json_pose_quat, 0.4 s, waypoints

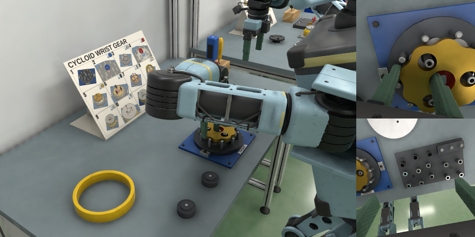R 383 -201 269, 0 0 -100, 0 -100 0, 110. L 403 58 65, 0 -1 -100, -34 -94 1, 44. Base. Camera 12 855 688, 46 -70 -54, -84 -54 0
{"right": {"position": [0.383, -0.201, 0.269], "rotation": [0.000, -1.000, 0.000, 0.000], "gripper": 0.110}, "left": {"position": [0.403, 0.058, 0.065], "rotation": [0.003, 0.985, -0.174, 0.000], "gripper": 0.044}, "base": [0.000, 0.000, 0.000]}

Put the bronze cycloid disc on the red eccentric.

{"right": {"position": [0.383, -0.201, 0.268]}, "left": {"position": [0.404, 0.055, 0.065], "rotation": [0.004, 0.985, -0.173, 0.003], "gripper": 0.034}}
